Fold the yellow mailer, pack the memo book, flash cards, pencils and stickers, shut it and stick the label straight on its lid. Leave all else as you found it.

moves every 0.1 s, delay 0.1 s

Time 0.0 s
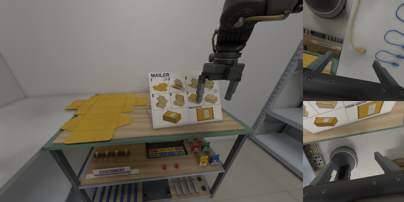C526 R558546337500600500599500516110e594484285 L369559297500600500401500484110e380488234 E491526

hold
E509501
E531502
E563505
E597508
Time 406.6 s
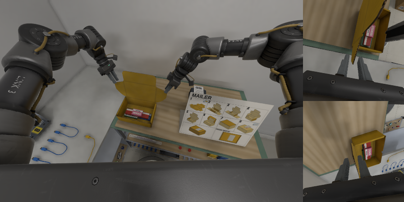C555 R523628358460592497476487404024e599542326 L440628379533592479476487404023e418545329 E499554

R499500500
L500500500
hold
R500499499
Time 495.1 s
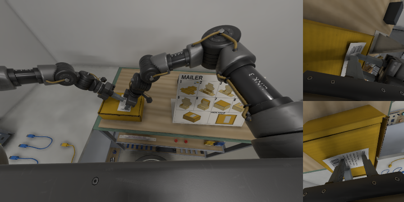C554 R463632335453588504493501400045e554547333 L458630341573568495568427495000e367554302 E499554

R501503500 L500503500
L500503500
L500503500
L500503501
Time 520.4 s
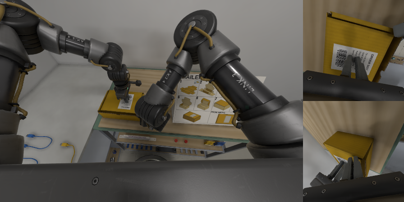C554 R483630323457570557495561421003e531538326 L463633342500600500490500401011e415529325 E499554

L500499500
L498496500
L491495501
L485498501
L487501501
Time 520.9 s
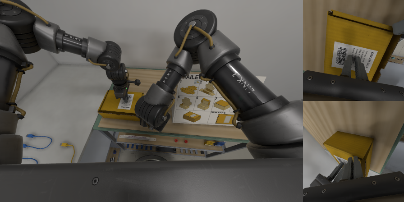C554 R482630323457570557495561421003e531538326 L460632342500600500490500401011e412528324 E499554

L494504501
L499506501
L500506500
L500504500
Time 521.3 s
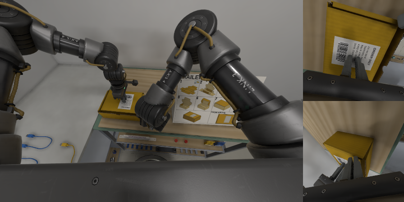C554 R482630323457570557495561421003e531538326 L458633342500600500490500401011e411529324 E499554

hold
hold
L500499500
L498496500
L490495501e493493496
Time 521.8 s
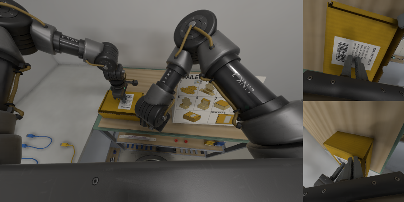C555 R483630323457570557495561421003e531537325 L458632342500600500490500401011e411529324 E499554

L483497502
L486501502
L494505501
L500506500
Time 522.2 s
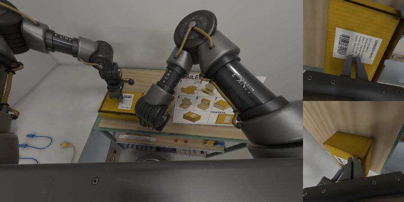C554 R483630323457570557495561421003e531538326 L454632343500600500490500401011e408528322 E499554

L501506500
hold
hold
hold
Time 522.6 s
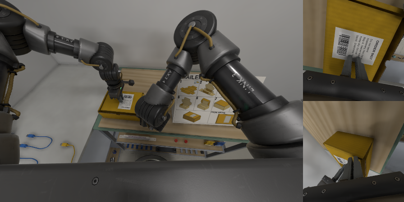C554 R483630323457570557495561421003e531538326 L454633343500600500490500401011e407529323 E499554

L500499500
L500495502
L501495510
L502497519
L502500525
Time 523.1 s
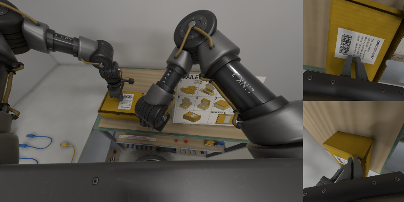C554 R483630323457570557495561421003e531538326 L454632346500600500490500401011e409528323 E499554

L502501525
L502502517
L502504508
L500505502
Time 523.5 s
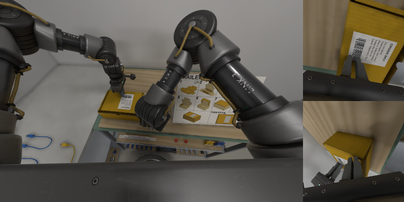C555 R482630323457570557495561421003e531538325 L455632353500600500490500401011e412529324 E499554

L500505501
L500505500
hold
hold
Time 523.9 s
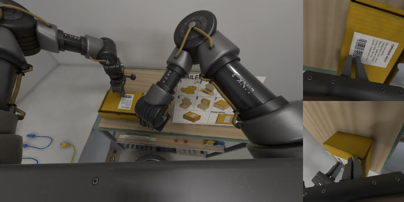C554 R483630324457570557495561421003e531538326 L455633353500600500490500401011e412530325 E499554

L500500500
L501496500
L509496499
L516498498
L515502498
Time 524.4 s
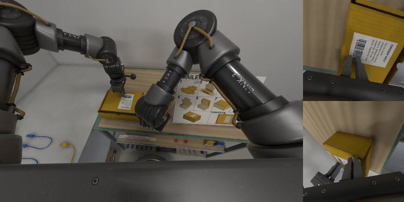C555 R483630323457570557495561421003e531538325 L456632353500600500490500401011e412529324 E499554

L507504499
L501506500
L499506500
hold
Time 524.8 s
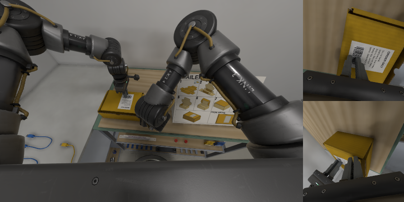C554 R483630323457570557495561421003e531538326 L460633352500600500490500401011e415530325 E499554

hold
hold
L499501500
L501497500
L508496499
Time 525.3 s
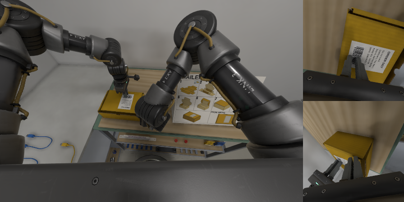C555 R483630323457570557495561421003e531538326 L460633352500600500490500401011e415530325 E499554

L515497499
L514501499
L507504500
L500506500
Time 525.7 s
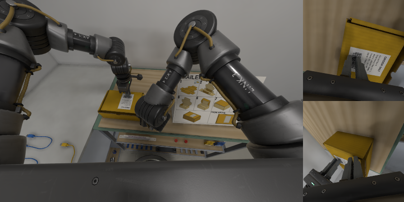C554 R482630323457570557495561421003e531538326 L464632352500600500490500401011e418530326 E499554

L498506500
hold
hold
hold
L498500500e502496499
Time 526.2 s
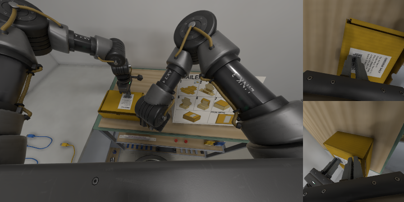C554 R482630323457570557495561421003e531538326 L464633352500600500490500401011e418531326 E499554

L500496500
L508496500
L516498499
L515502499
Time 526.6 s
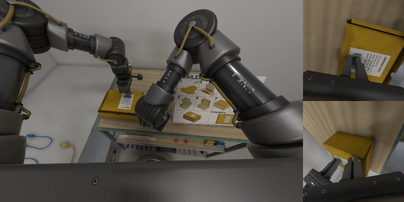C554 R483630323457570557495561421003e531537325 L466631352500600500490500401011e422529326 E499554

L507505500
L501506500
L499506500
hold
